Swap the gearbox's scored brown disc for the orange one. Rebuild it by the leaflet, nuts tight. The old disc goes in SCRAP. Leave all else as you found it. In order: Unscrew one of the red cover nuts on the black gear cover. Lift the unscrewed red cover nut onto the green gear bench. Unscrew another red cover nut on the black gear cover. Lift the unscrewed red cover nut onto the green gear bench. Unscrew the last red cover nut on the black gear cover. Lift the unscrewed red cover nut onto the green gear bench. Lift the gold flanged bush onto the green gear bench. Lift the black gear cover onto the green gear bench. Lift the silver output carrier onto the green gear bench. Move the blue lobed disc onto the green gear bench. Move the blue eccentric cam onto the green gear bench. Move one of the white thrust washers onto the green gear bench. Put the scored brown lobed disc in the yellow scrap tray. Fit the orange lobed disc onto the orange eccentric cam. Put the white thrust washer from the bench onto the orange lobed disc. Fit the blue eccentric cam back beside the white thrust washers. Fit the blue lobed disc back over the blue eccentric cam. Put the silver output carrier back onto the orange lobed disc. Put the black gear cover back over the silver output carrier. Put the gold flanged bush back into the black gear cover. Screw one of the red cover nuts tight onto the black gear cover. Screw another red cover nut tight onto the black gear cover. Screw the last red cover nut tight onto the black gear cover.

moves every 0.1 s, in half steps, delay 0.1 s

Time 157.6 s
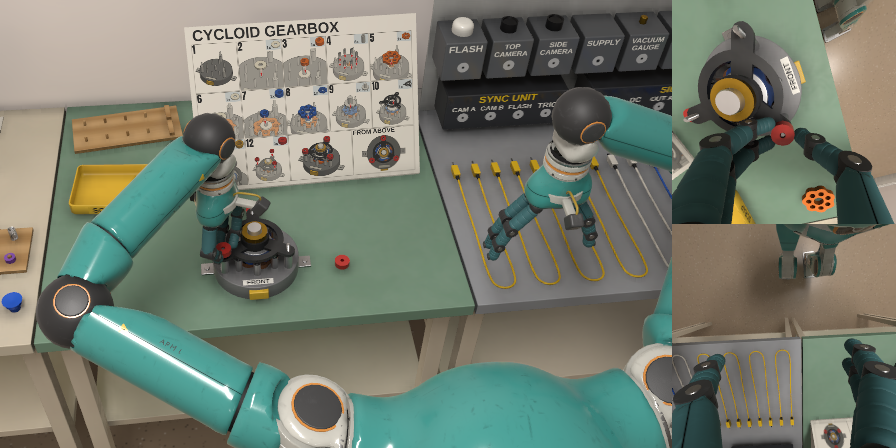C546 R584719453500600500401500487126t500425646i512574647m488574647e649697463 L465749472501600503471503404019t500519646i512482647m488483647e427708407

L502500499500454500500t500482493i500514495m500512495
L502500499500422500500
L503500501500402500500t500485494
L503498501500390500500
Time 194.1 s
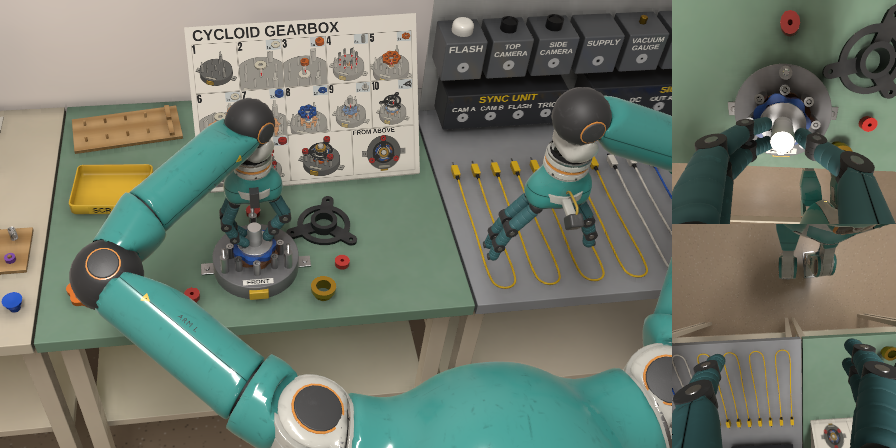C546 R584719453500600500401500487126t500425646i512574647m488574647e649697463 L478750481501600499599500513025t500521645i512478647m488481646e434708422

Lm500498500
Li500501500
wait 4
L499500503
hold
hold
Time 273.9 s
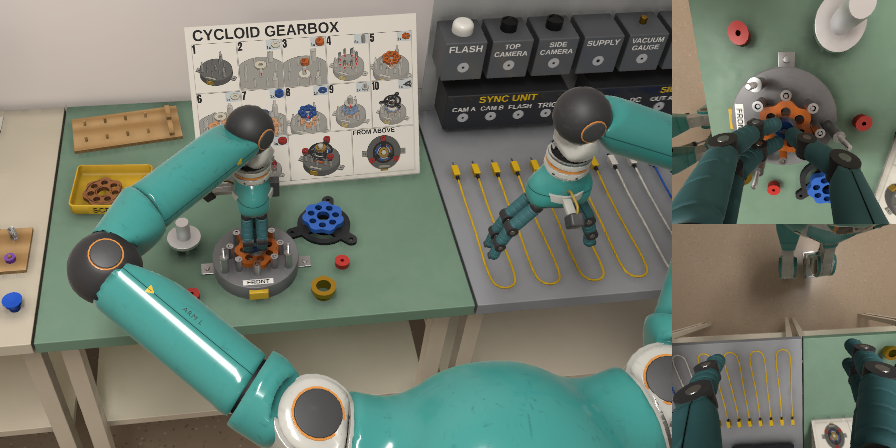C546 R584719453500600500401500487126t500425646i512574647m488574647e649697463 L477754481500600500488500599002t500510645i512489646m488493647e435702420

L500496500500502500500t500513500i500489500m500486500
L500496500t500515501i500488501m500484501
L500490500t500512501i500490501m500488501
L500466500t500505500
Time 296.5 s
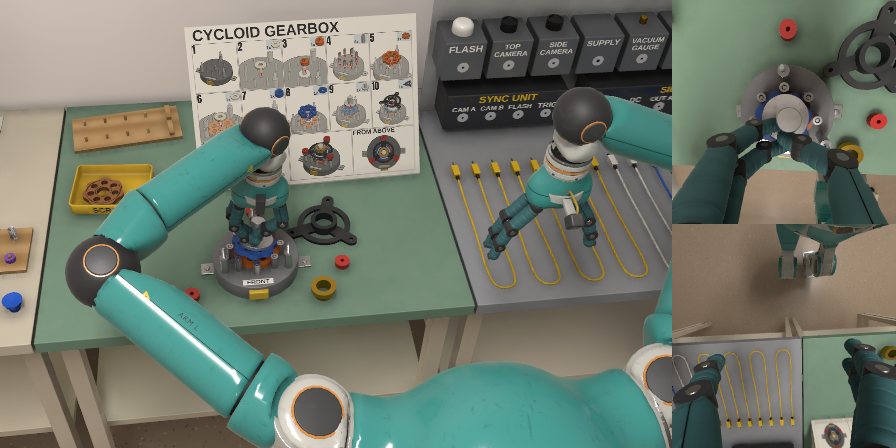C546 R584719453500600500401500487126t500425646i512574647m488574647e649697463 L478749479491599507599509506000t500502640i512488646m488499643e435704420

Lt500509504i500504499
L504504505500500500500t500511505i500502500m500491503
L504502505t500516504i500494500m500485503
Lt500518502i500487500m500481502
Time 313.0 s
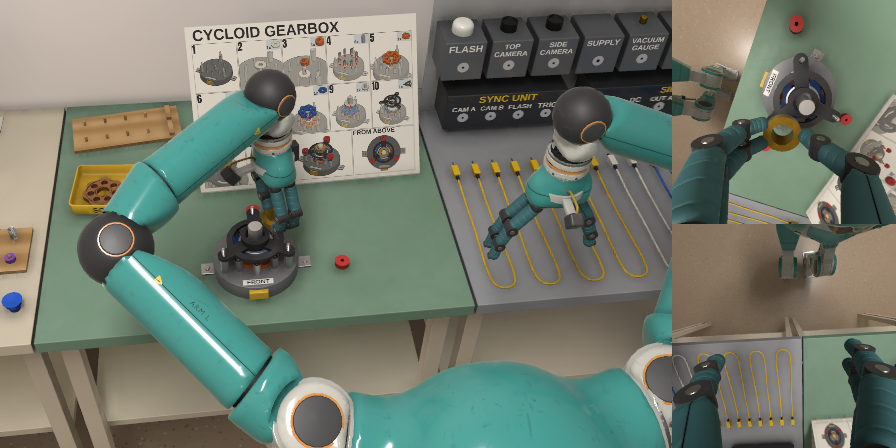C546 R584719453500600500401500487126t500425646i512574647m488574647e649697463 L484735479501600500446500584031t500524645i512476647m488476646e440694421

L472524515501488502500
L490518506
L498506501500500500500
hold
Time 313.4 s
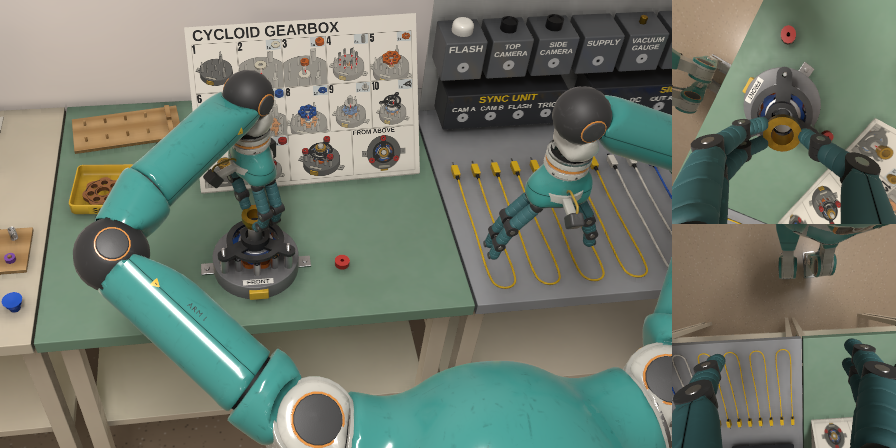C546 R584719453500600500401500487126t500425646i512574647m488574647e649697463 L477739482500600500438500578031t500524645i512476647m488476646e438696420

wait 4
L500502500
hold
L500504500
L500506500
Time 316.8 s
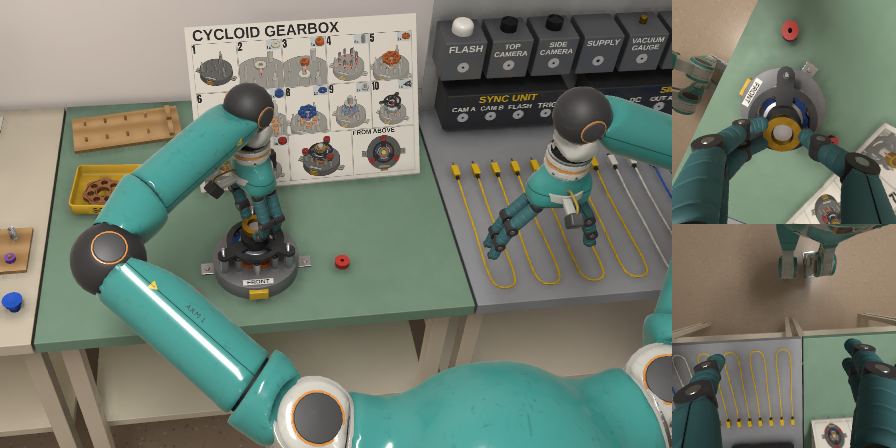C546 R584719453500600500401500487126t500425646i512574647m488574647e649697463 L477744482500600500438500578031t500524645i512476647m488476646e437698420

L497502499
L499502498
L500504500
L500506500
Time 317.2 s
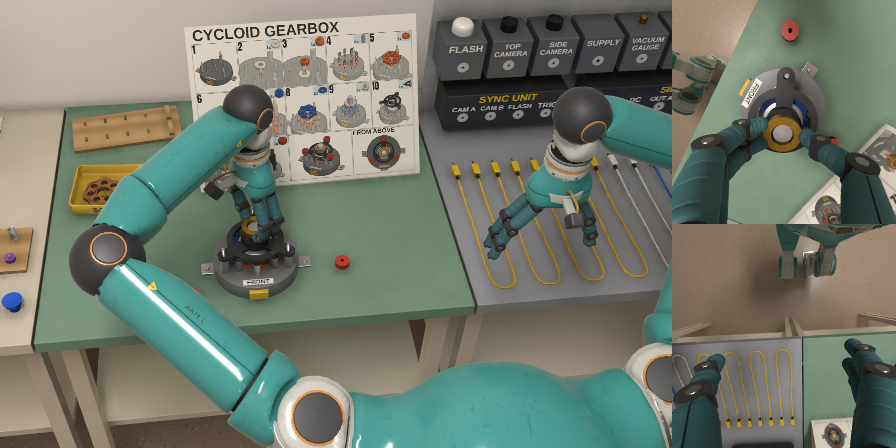C546 R584719453500600500401500487126t500425646i512574647m488574647e649697463 L477745482500600500438500578031t500524645i512476647m488476646e437698420

L500506500t500473488i500524491m500524491
hold
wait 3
L500502500
L500506500
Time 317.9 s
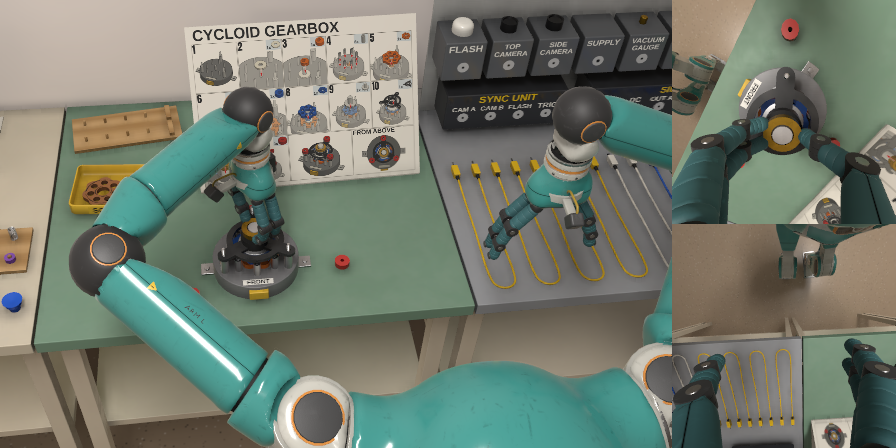C546 R584719453500600500401500487126t500425646i512574647m488574647e649697463 L477746482500600500438500578031t500524645i512476647m488476646e437699420

L500508500
L500506500
hold
hold
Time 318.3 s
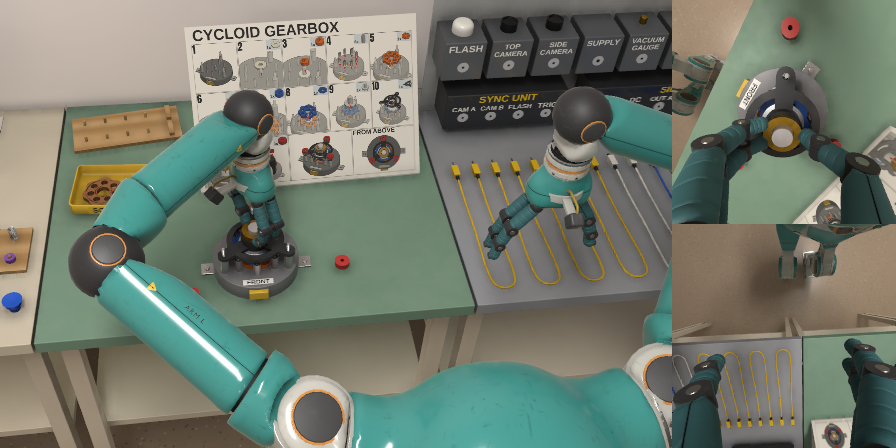C546 R584719453500600500401500487126t500425646i512574647m488574647e649697463 L477747482500600500438500578031t500524645i512476646m488476646e436699420

L500502500t500485495i500513496m500512496
Lt500499500i500501500m500501500
Lt500501500i500498500m500499500
Lt500502500i500497500m500497500
L500498500t500503500i500496500m500496500
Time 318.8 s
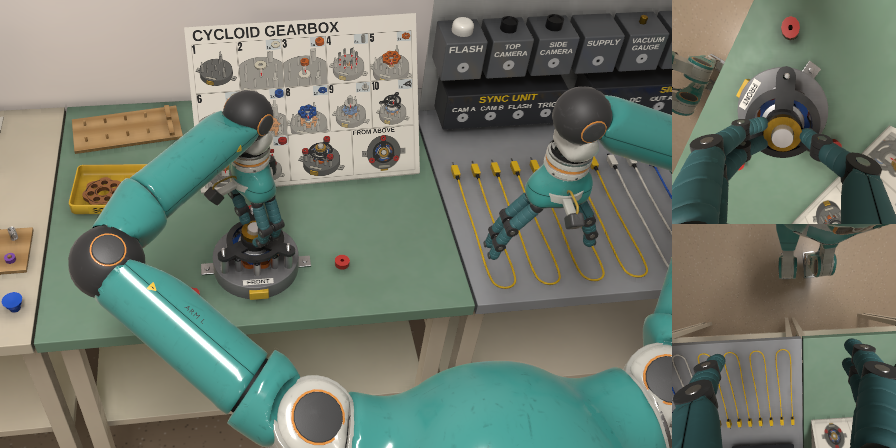C546 R584719453500600500401500487126t500425646i512574647m488574647e649697463 L477747482500600500438500578035t500526645i512474647m488474647e436699420

Lt500506500i500494500m500493500
Lt500507500
Lt500505500m500496500
Lt500502500
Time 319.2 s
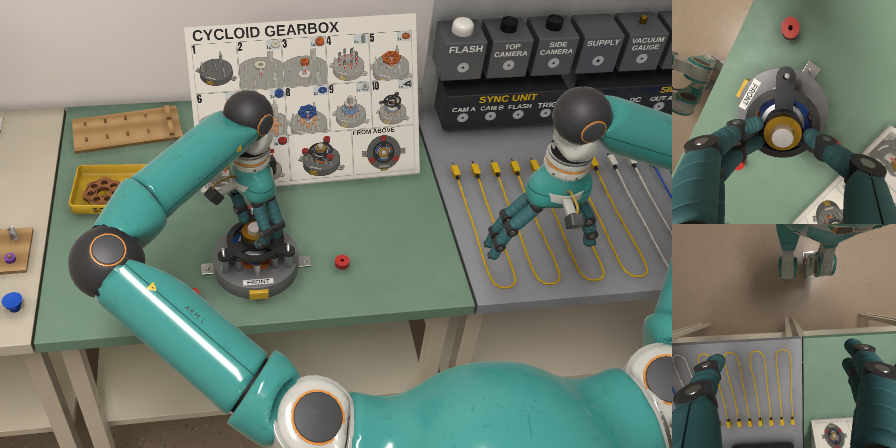C546 R584719453500600500401500487126t500425646i512574647m488574647e649697463 L477747482500600500438500578045t500531645i512469647m488469647e436699420

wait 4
L500498500
L500496500
L500494500
L497482497500498500500
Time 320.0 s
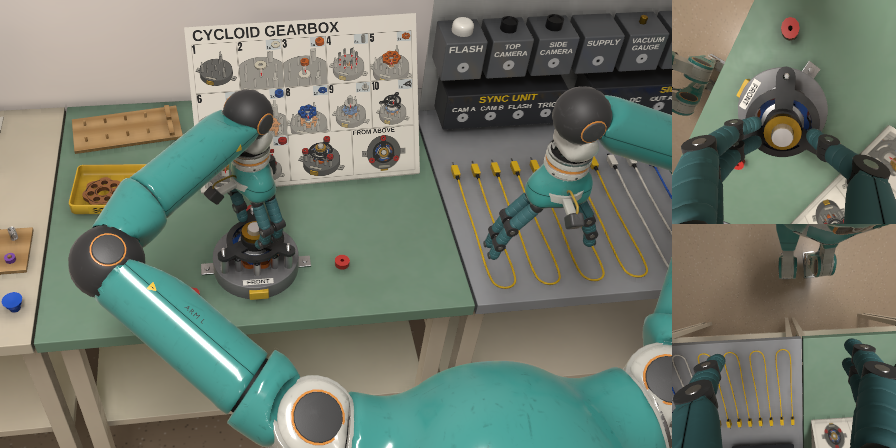C546 R584719453500600500401500487126t500425646i512574647m488574647e649697463 L477747482500600500438500578049t500534645i512468647m488467647e436699420

L488460492500496500500
L467456476500486500500e489488470
L440474455500468500500e472498442
L419494439500454500500
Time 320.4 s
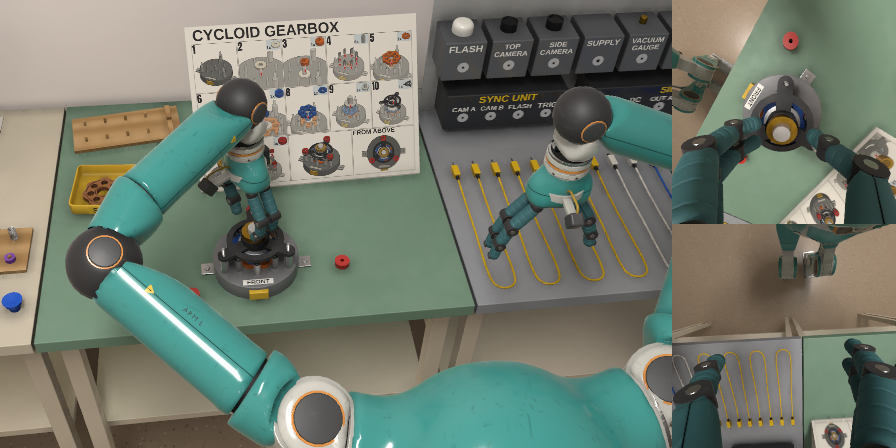C546 R584719453500600500401500487126t500425646i512574647m488574647e649697463 L474740480500600500434500575049t500534645i512468647m488467647e435697416

L413504435498446501500
L425520445498450501500
L446546461500462500500
L467570476500476500500
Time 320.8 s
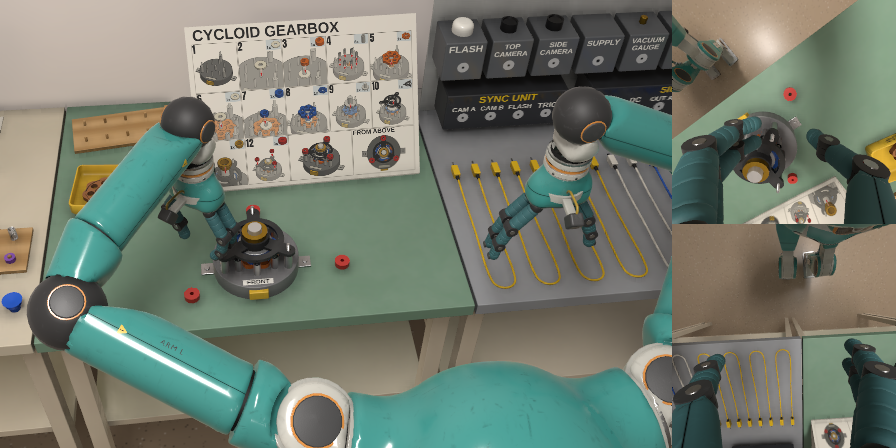C546 R584719453500600500401500487126t500425646i512574647m488574647e649697463 L455742465500600500410500543049t500534645i512468647m488467647e426704397

L486580490
L497574499
L500558500
L500536500
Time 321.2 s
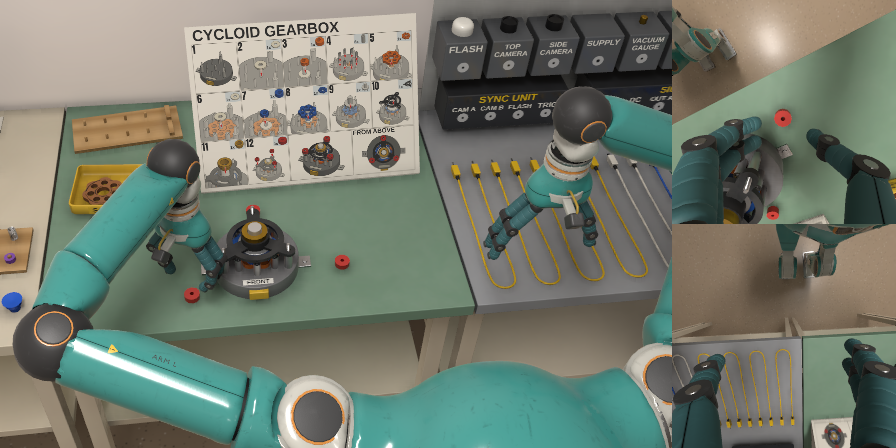C546 R584719453500600500401500487126t500425646i512574647m488574647e649697463 L452757463500600500407500536049t500534645i512468647m488467647e424707394

L500514500
hold
L500500500
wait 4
L500514500498500501500
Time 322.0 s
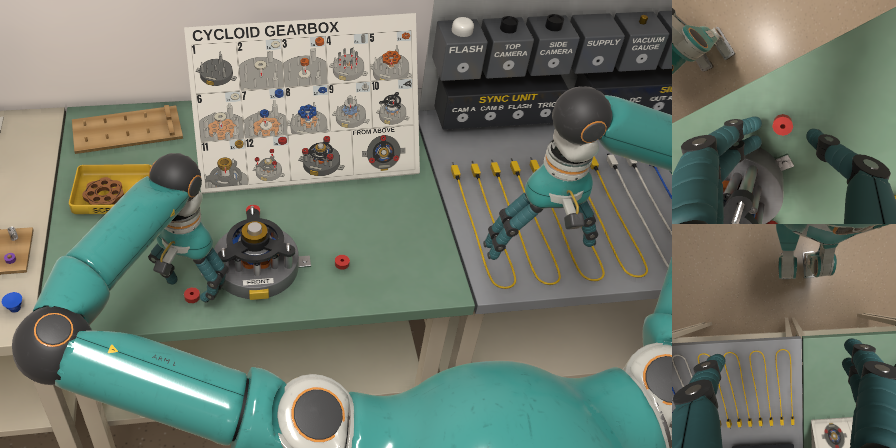C546 R584719453500600500401500487126t500425646i512574647m488574647e649697463 L452762463500600500407500536049t500534645i512468647m488467647e424708394

L499528498
L499526498
L500514500
L500506500
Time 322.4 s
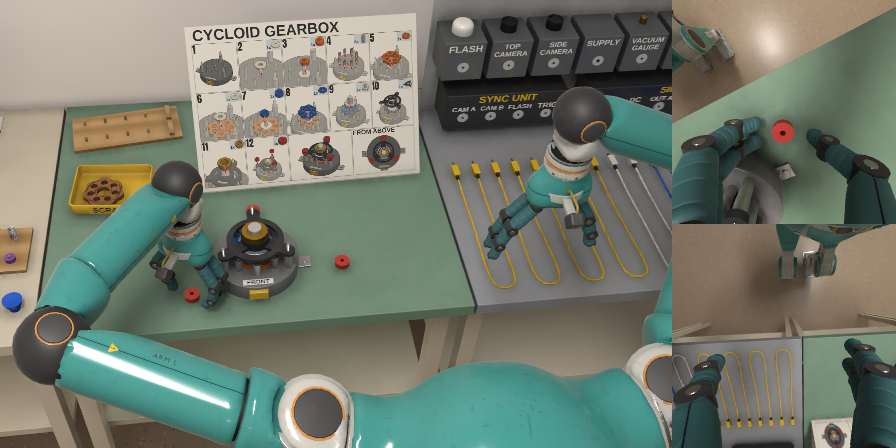C546 R584719453500600500401500487126t500425646i512574647m488574647e649697463 L452766463500600499407500536049t500534645i512468647m488467647e424708394

hold
hold
L500500500t500496500i500504500m500504500
Li500505500m500505500
Lt500495500i500505500m500505500
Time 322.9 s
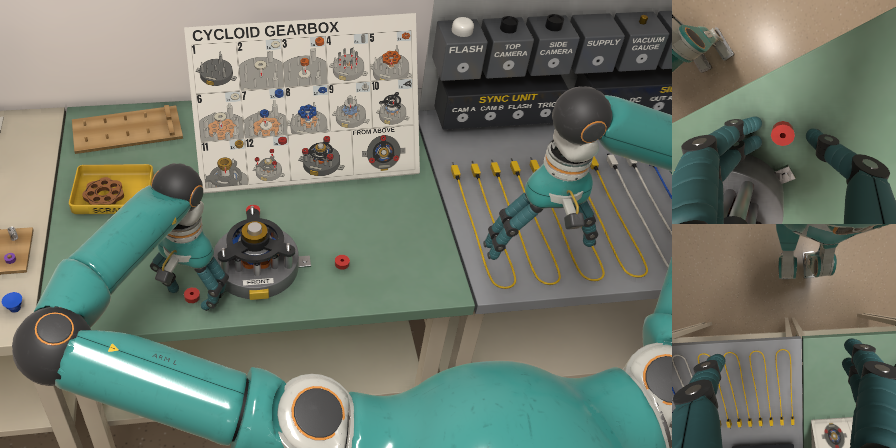C546 R584719453500600500401500487126t500425646i512574647m488574647e649697463 L452767463500600499407500536046t500532645i512469647m488469647e424708394

Lt500496500i500505500m500505500
Lt500496500i500505500m500505500
Lt500496500i500505500m500505500
Lt500496500i500505500m500505500
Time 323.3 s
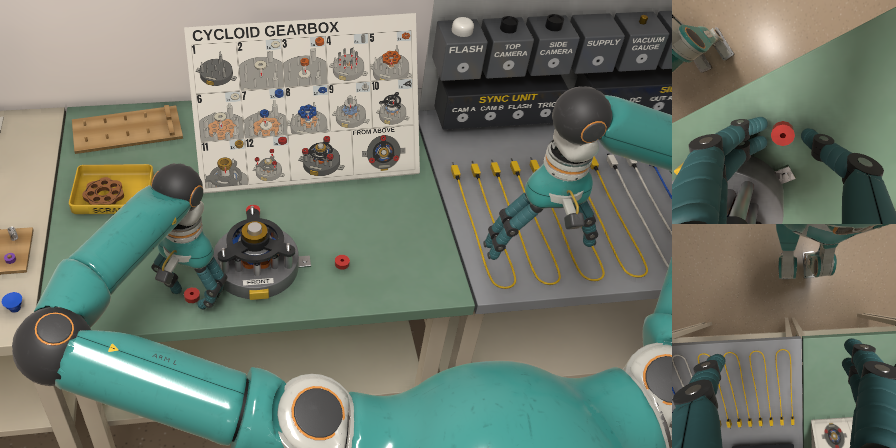C546 R584719453500600500401500487126t500425646i512574647m488574647e649697463 L452767463500600499407500536035t500527645i512475647m488475647e424708394

Lt500496500i500505500m500505500
Lt500496500i500505500m500505500
Lt500496500i500505500m500505500
Lt500496500i500505500m500505500
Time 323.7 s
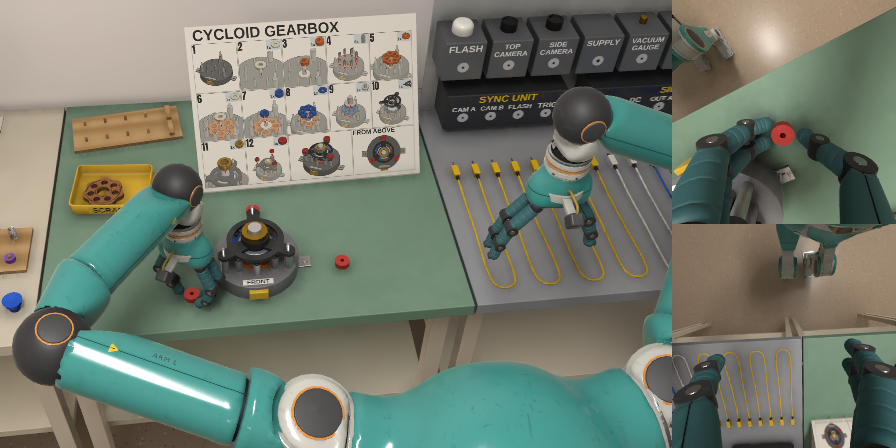C546 R584719453500600500401500487126t500425646i512574647m488574647e649697463 L452767463500600499407500536025t500522645i512480647m488480647e424708394

Lt500496500i500505500m500505500
Lt500496500i500505500m500505500
Lt500496499i500504499m500503499
Lt500487495i500511496m500510496
Lt500477489i500518492m500517492
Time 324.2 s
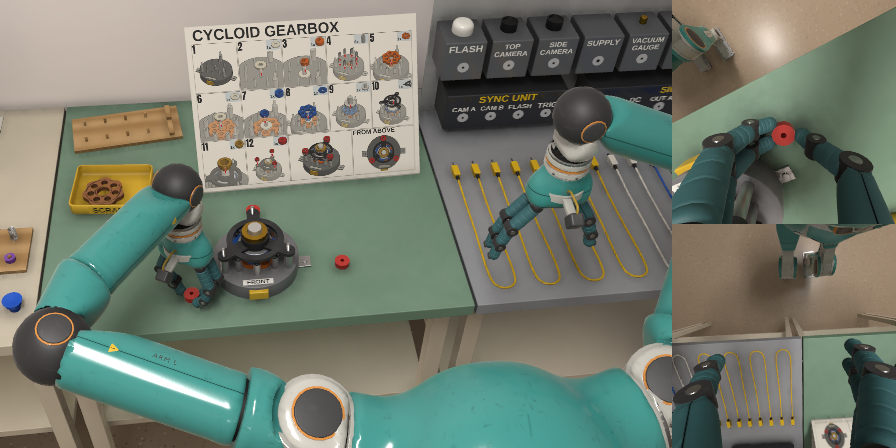C546 R584719453500600500401500487126t500425646i512574647m488574647e649697463 L452767463500600499407500536019t500520646i512484647m488484647e424708394

Lt500475487i500520490m500519491
Lt500475488i500521491m500519492
hold
Li500521491
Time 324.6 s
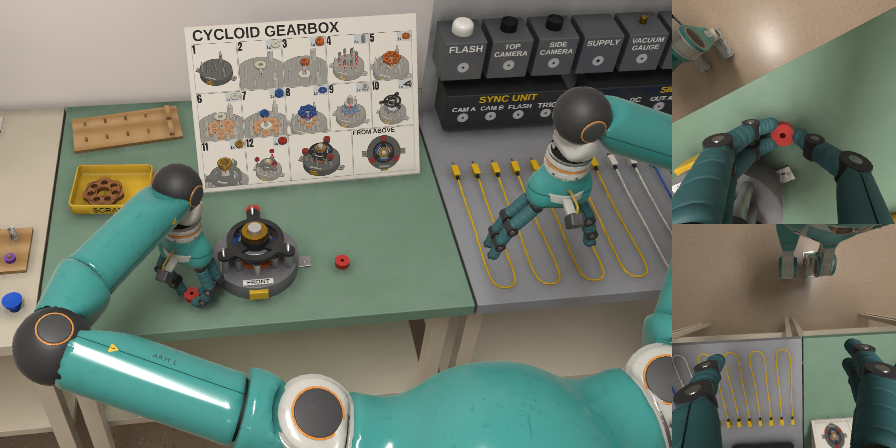C546 R584719453500600500401500487126t500425646i512574647m488574647e649697463 L452767463500600499407500536015t500517644i512485646m488486646e424708394

hold
L500496500
L500476500
L500450500500496500500
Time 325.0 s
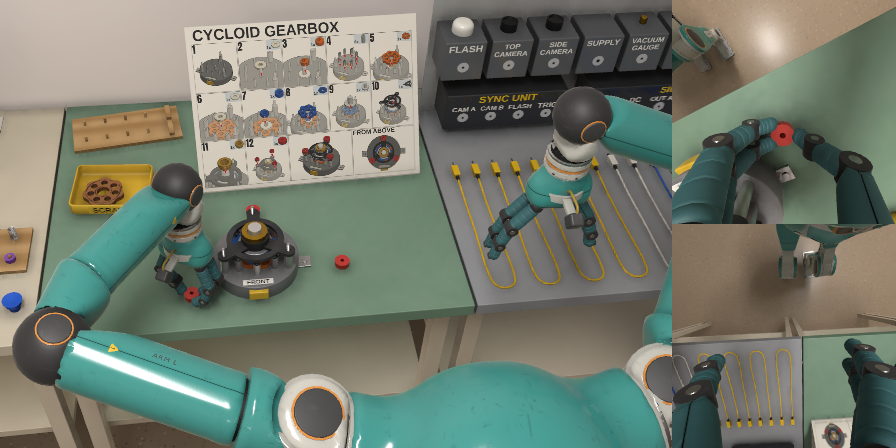C546 R584719453500600500401500487126t500425646i512574647m488574647e649697463 L452766463500600499407500536015t500517644i512485647m488486646e424708394

L501430502500478500500
L506416504499454498500
L518414513500428500500e514472525
L532424522500408500500
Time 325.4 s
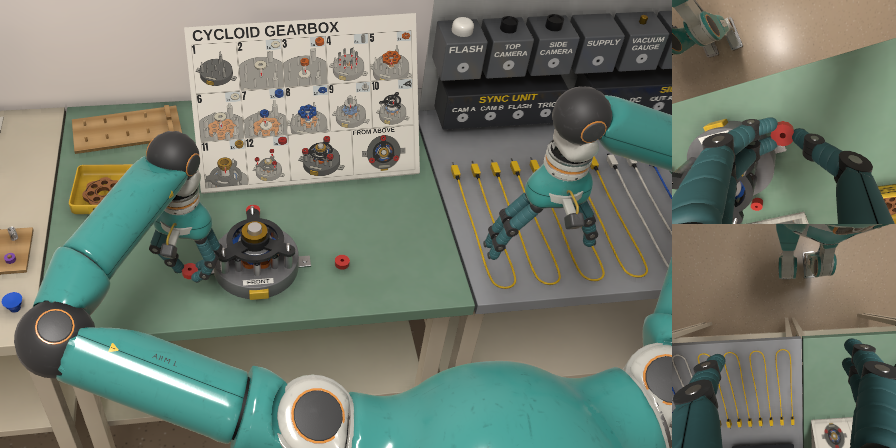C546 R584719453500600500401500487126t500425646i512574647m488574647e649697463 L453749464501600500401501512015t500517644i512485647m488486646e425706395

L551452534500400500500
L561488543498406501500
L544514532500434500500
L520524514502464499500
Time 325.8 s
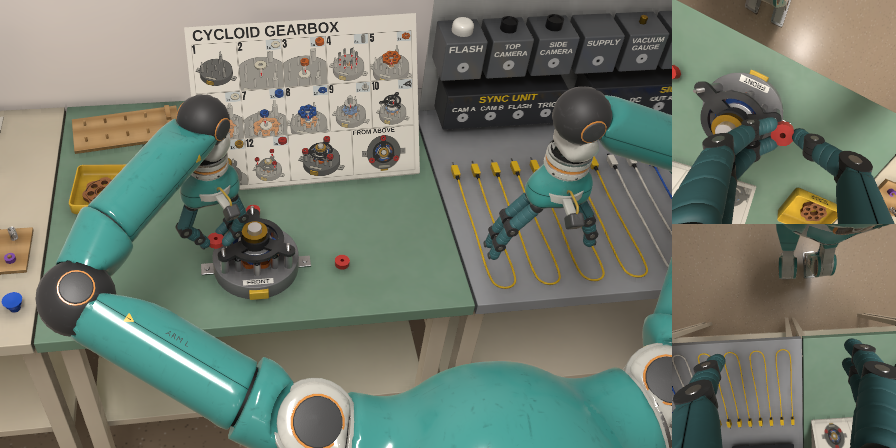C546 R584719453500600500401500487126t500425646i512574647m488574647e649697463 L464742471500600499416499446015t500517644i512485647m488486646e430700406

L503518503
L500506500500496500500
hold
L500500500
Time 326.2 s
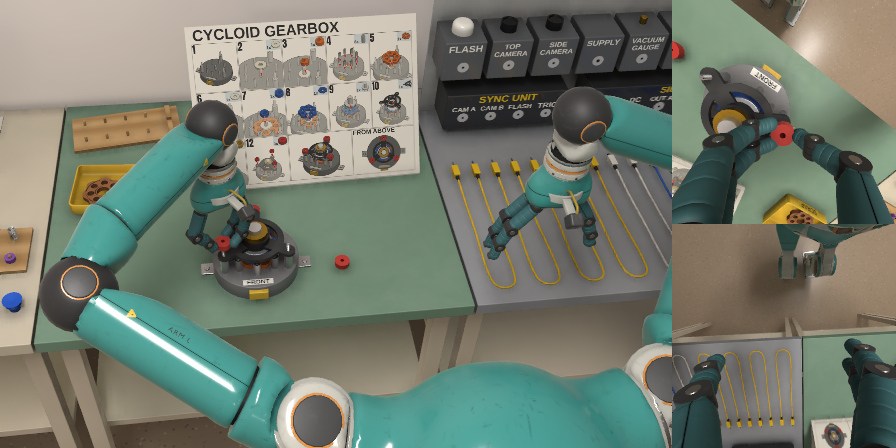C546 R584719453500600500401500487126t500425646i512574647m488574647e649697463 L465745472500600499422500437015t500517644i512485647m488486646e430700408

hold
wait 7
L500502500t500477489i500522490
hold
L500504500
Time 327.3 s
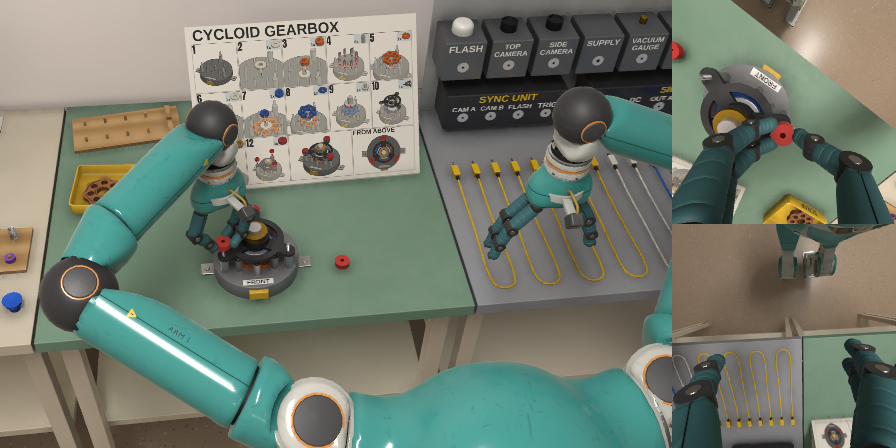C546 R584719453500600500401500487126t500425646i512574647m488574647e649698463 L465745472500600500422500437015t500517644i512485647m488486646e430700407

L500504500
L500506500
L500506500
L500506500
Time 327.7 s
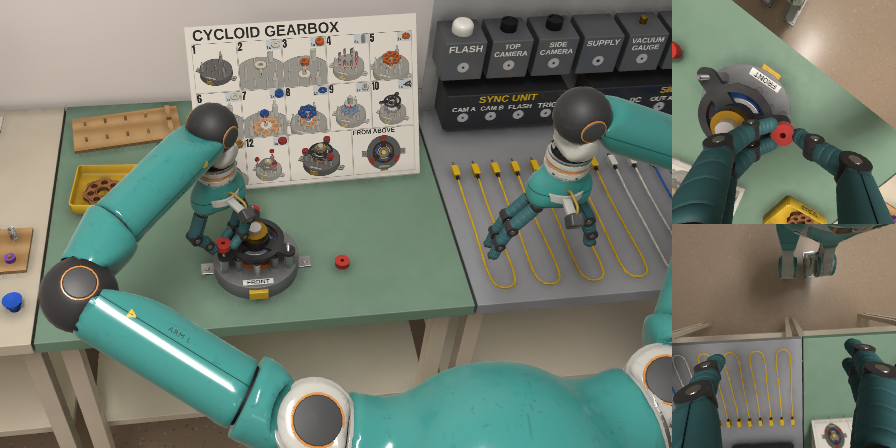C546 R584719453500600500401500487126t500425646i512574647m488574647e649698463 L465746472500600499422500437015t500517644i512485647m488486646e430700407

L500508500
hold
hold
hold
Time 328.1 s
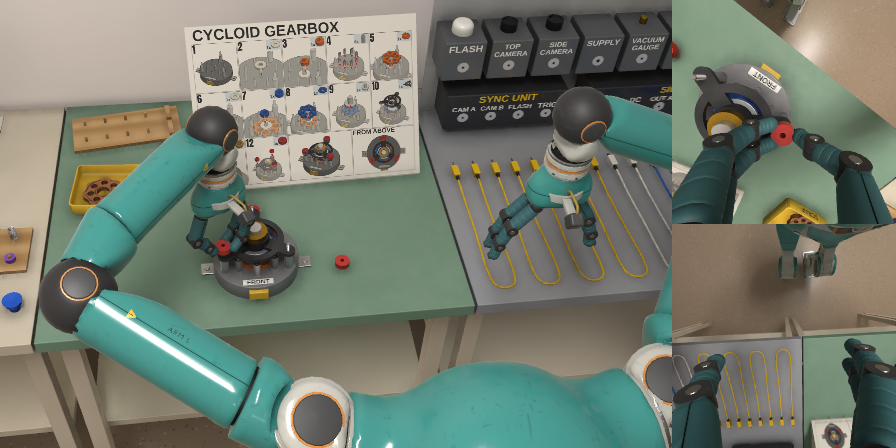C546 R584719453500600500401500487126t500425646i512574647m488574647e649698463 L465747472500600500422500437015t500517644i512485647m488486646e430701407

L500504500
L500506500
L500508500
L500508500
hold
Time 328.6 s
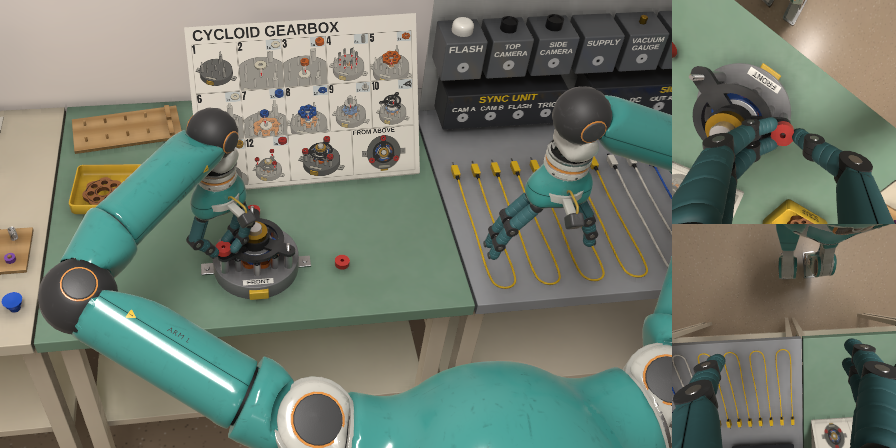C546 R584719453500600500401500487126t500425646i512574647m488574647e649698463 L465748472500600500422500437015t500517644i512485646m488486646e430701407

hold
L500502500500524500500
L500502500500550500500
L500504500500578500500e502494499
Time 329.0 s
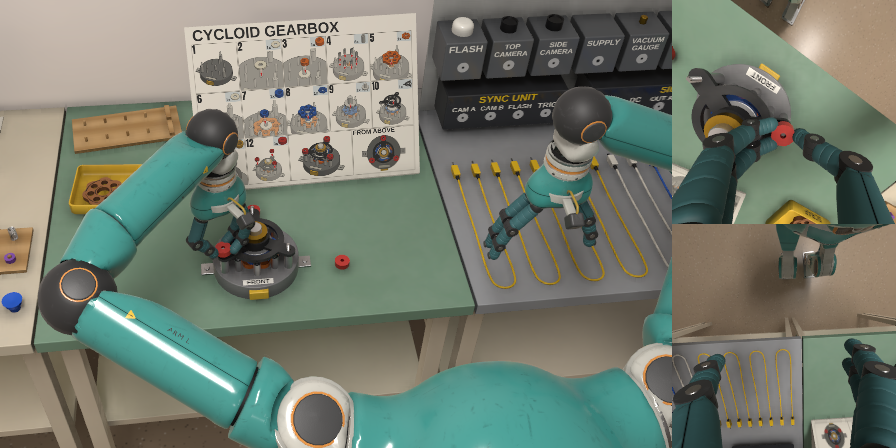C546 R584719453500600500401500487126t500425646i512574647m488574647e649698463 L465749472500600500418500443015t500517644i512485646m488486646e430701407

L500502500498600501500
L501502502499610503500
L501504502501612502500
L500502500500612500500
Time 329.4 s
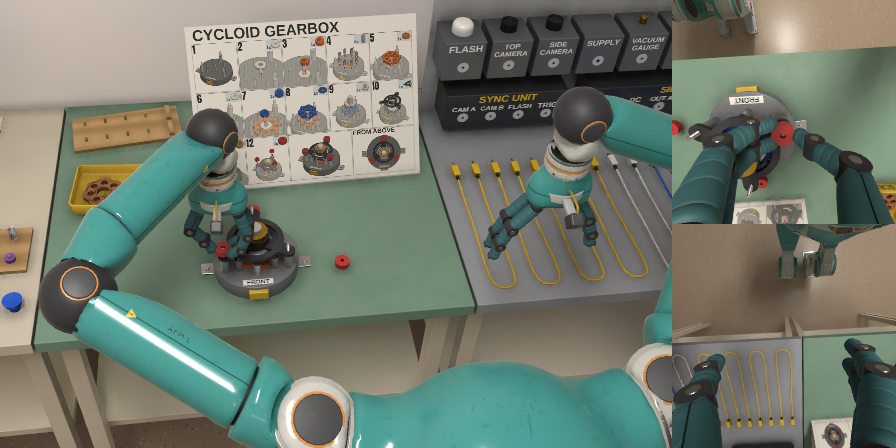C546 R584719453500600500401500487126t500425646i512574647m488574647e649697463 L465749473500600500400500509015t500517644i512485646m488486646e430701407

L500502500500612500500
L500502500501612502500e500500500
L500502500501612502500
L500502500501612502500
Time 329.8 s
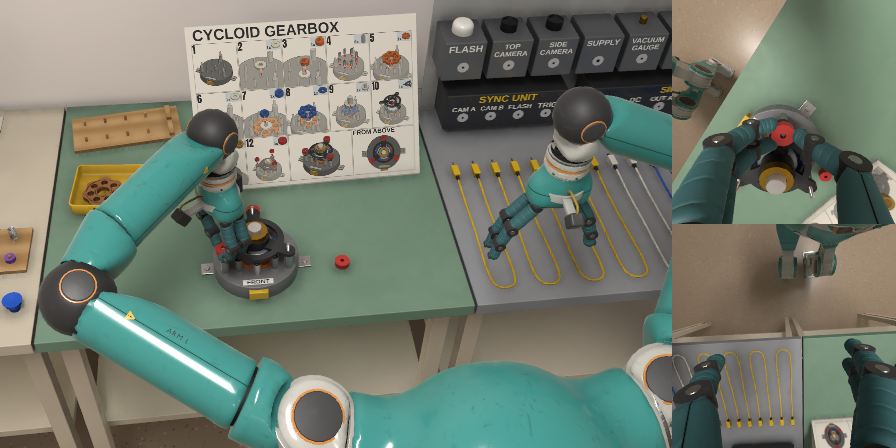C546 R584719453500600500401500487126t500425646i512574647m488574647e649697463 L465749473500600500441500581015t500518644i512485646m488486646e429702408

L500504500500612500500
L500502500500612500500e500500500
L500502500501612502500
L500502500501610502500
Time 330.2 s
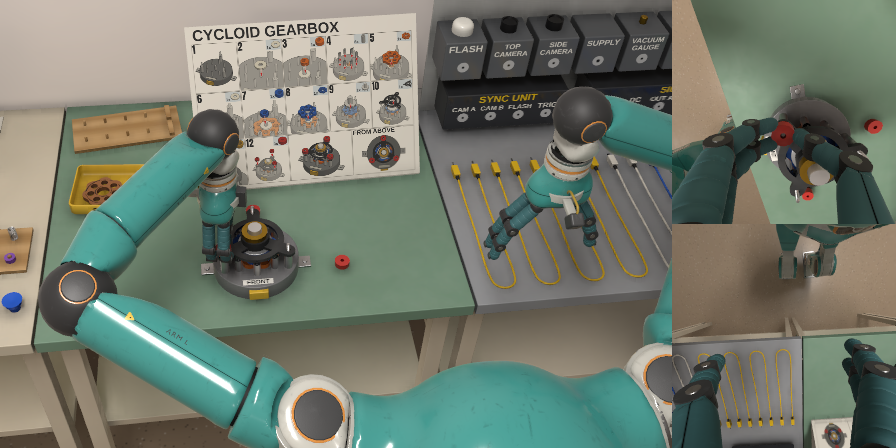C546 R584719453500600500401500487126t500425646i512574647m488574647e649697463 L465749472500600500522500598015t500518644i512485646m488486646e429703408

L500502500500610500500
L501502502500612500500
L500502500500612500500e499500498
L500502500500612500500
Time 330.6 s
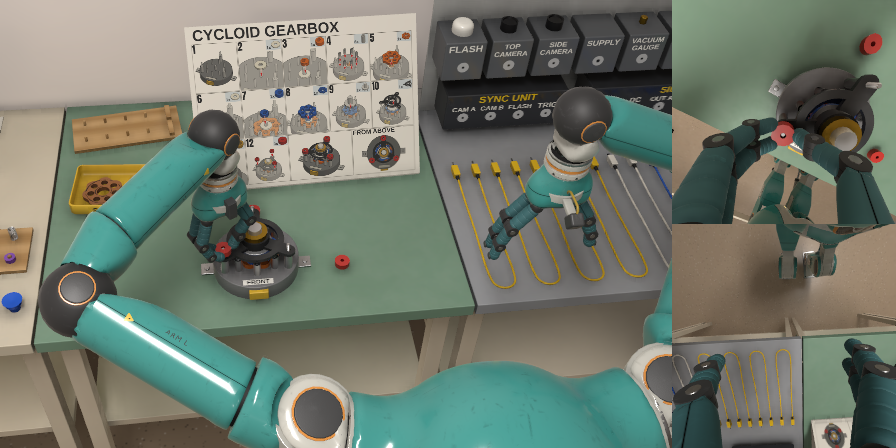C546 R584719453500600500401500487126t500425646i512574647m488574647e649697463 L466749472500600500587500548014t500517644i512485646m488486646e429704408

L500502500500612500500
L500502500500612500500
L500502500499612498500e499500498
L500502500499612498500
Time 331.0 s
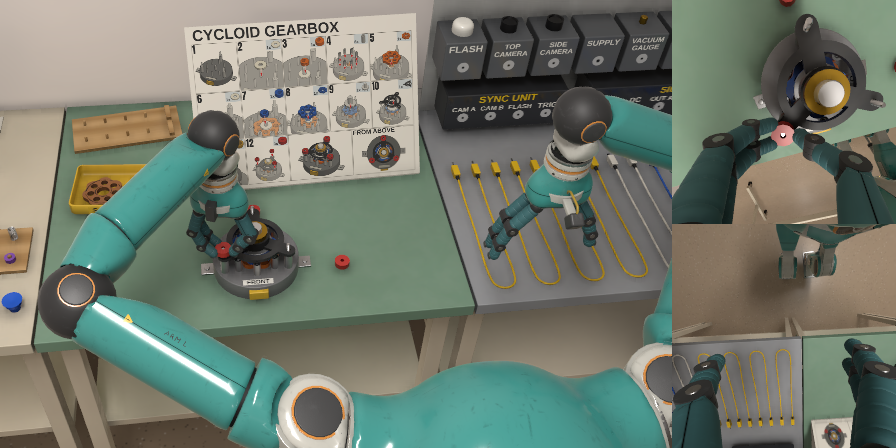C546 R584719453500600500401500487126t500425646i512574647m488574647e649697463 L465749472500600500594500466014t500517644i512485646m488486646e429705408

L500502500500612500500
L501502502500612500500
L501502502500610500500
L500502500500610500500i500522489m500517493e499500498
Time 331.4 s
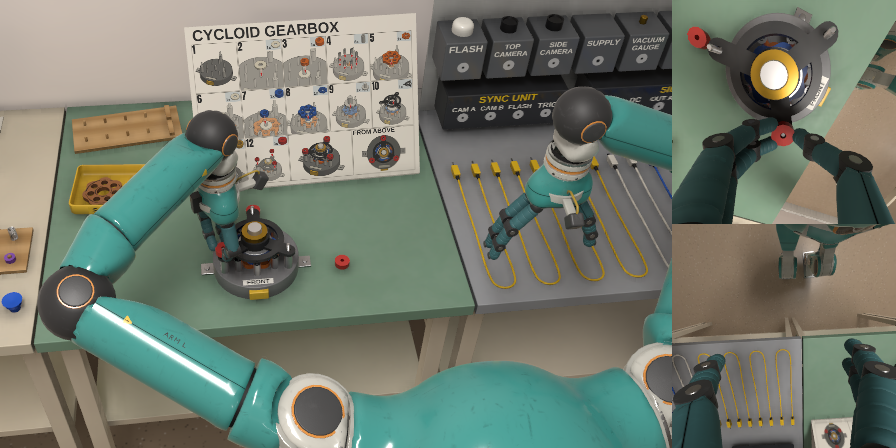C546 R584719453500600500401500487126t500425646i512574647m488574647e649697463 L465749472501600500537500407014t500518644i512485646m488486646e428705408

L500502500500604500500
L501502502500566500500
hold
L502502499
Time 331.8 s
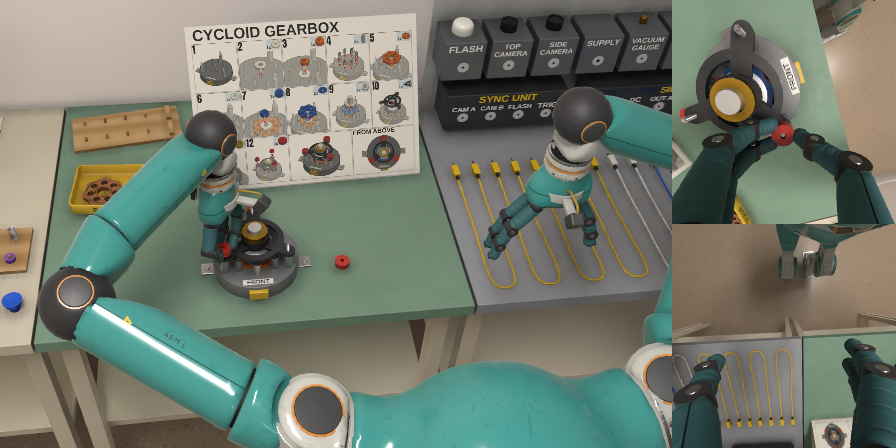C546 R584719453500600500401500487126t500425646i512574647m488574647e649697463 L465749472501600500469500405014t500518644i512486646m488486646e428706408

L502502499498500501500
hold
hold
L502500499504496499500t500482492i500517493m500513495
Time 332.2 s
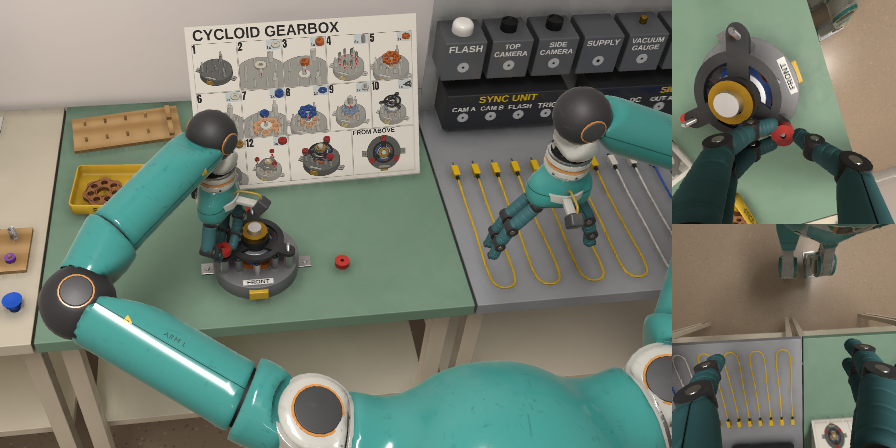C546 R584719453500600500401500487126t500425646i512574647m488574647e649697463 L465749472500600499467500406014t500518644i512485646m488486646e428706409

L501498497507484497500t500494498i500506498m500504499
L501498497506450500500t500501500i500499500m500499500
L504498499503416501500t500502500i500498500m500498500
L503498501500396500500t500503500i500498500m500498500e503492503
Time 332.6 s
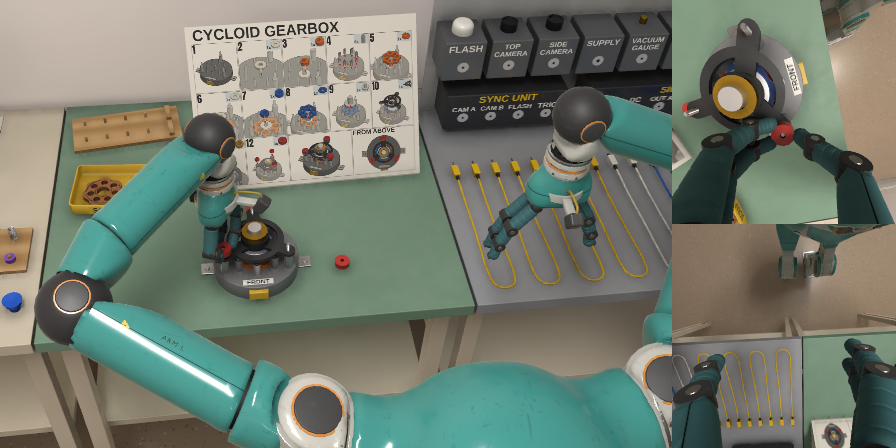C546 R584719453500600500401500487126t500425646i512574647m488574647e649697463 L465749472501600503484503401017t500518645i512484646m488484646e428706407

L503498501499388498500
L503498501500384500500m500500499
L501500502500382500500t500499500
L501500502500382500500t500498500m500501499e504494505
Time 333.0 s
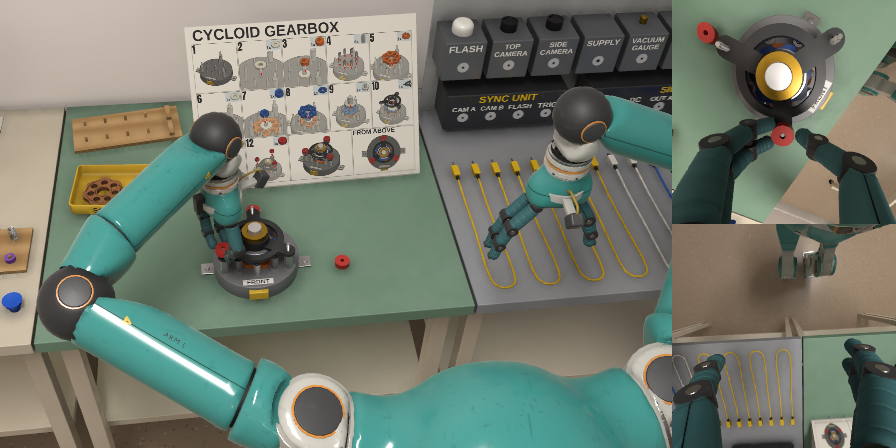C546 R584719453500600500401500487126t500425646i512574647m488574647e649697463 L466748472498600502562503422022t500521645i512482646m488482647e429705408

L501500502500384500500
L501498502500384500500
L501500502500384500500e504494505
L501500502500384500500m500502500
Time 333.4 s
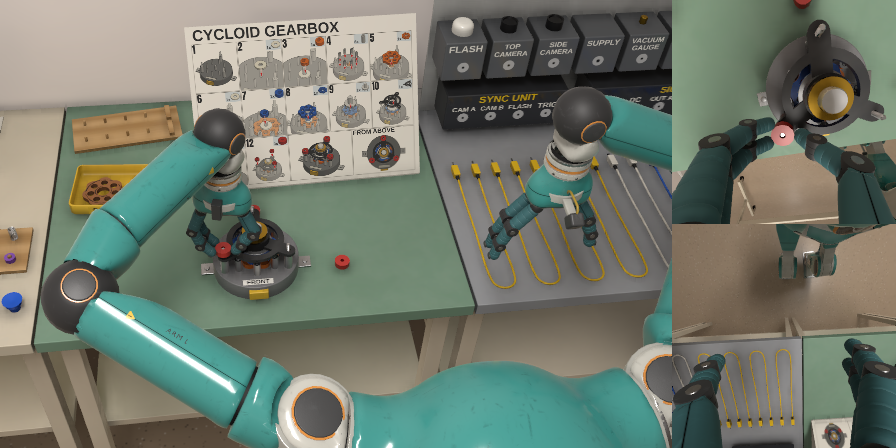C546 R584719453500600500401500487126t500425646i512574647m488574647e649697463 L466748472497600499600503499021t500520645i512482647m488482646e429704410

L499500503500384500500
L499500503500384500500e502494499
L498500501500382500500i500500499m500502499
L498500501500382500500
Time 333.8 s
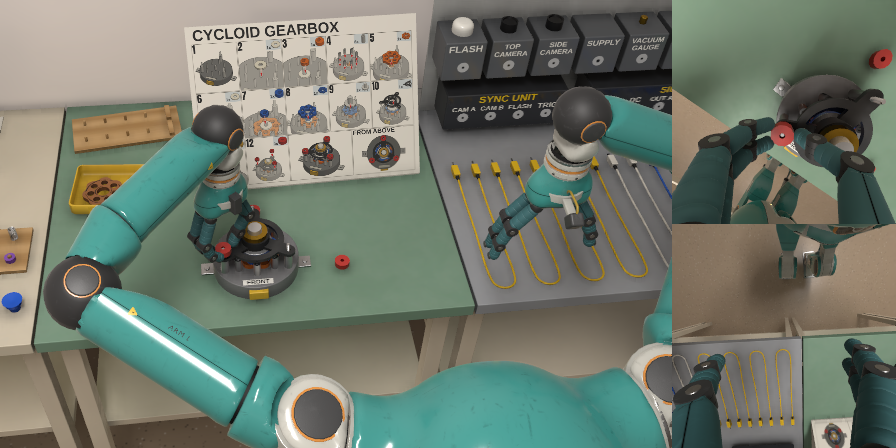C546 R584719453500600500401500487126t500425646i512574647m488574647e649697463 L465748473499600497556504583021t500520645i512482647m488482646e430702410

L498500501500384500500
L498500501500384500500m500502499e500494494
L498500501500384500500
L497500499500384500500i500501500
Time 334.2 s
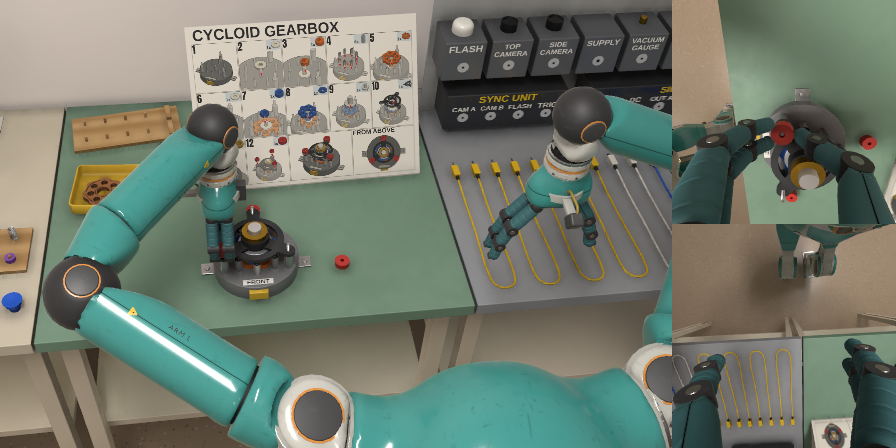C546 R584719453500600500401500487126t500425646i512574647m488574647e649697463 L465748473501600496481504598020t500520645i512481646m488482646e430702409

L497500499500384500500
L499500498500382500500
L499502498500382500500m500502500e498494490
L499502498500384500500
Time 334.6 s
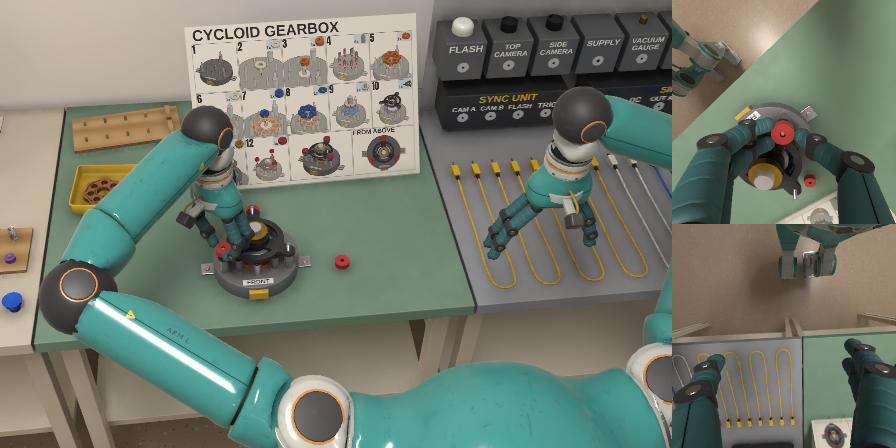C546 R584719453500600500401500487126t500425646i512574647m488574647e649697463 L465748473503600498412504547020t500520645i512482646m488483645e429702408

L499500498500384500500
L499502498499384498500
L501502497499392498500t500499499
L501500497500432500500e500496496
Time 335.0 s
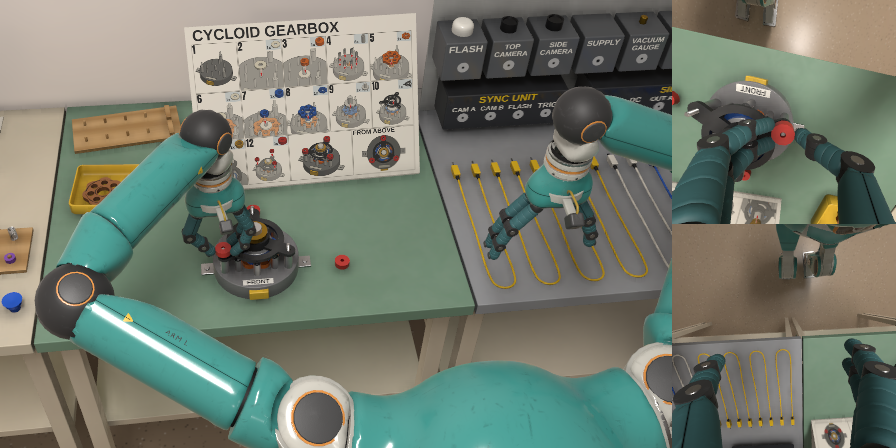C546 R584719453500600500401500487126t500425646i512574647m488574647e649697463 L465749472504600501408504462020t500520645i512482646m488483646e429702406

L500500500500476500500
hold
L500500500m500501500
Lt500503501i500502501m500499501
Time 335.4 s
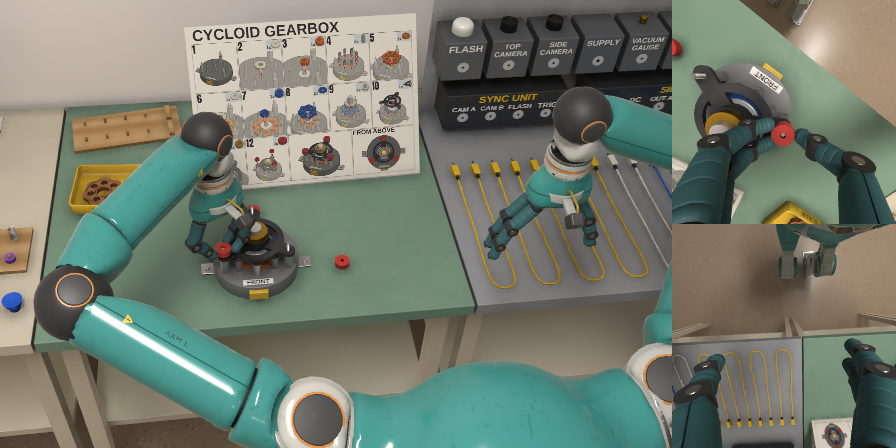C546 R584719453500600500401500487126t500425646i512574647m488574647e649697463 L465749472503600502423504436020t500520644i512482646m488483646e429701405

L500500500500504500500i500503501
L500500500500506500500m500499500
L500500500500506500500i500501500m500501500
L500500500500506500500t500494498i500504498m500505498
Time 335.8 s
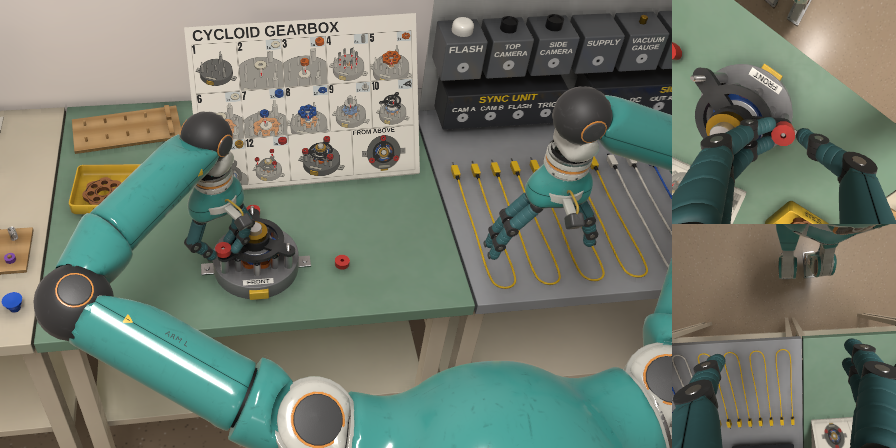C546 R584719453500600500401500487126t500425646i512574647m488574647e649697463 L465749472503600502421504438022t500522645i512483647m488482646e429701405

L500500500500510500500t500488496i500509496m500509497
L500500500500518500500t500484495i500512495m500512496
L498500501500546500500t500492497i500508497m500507498
L498500501500578500500t500492497i500508497m500507498
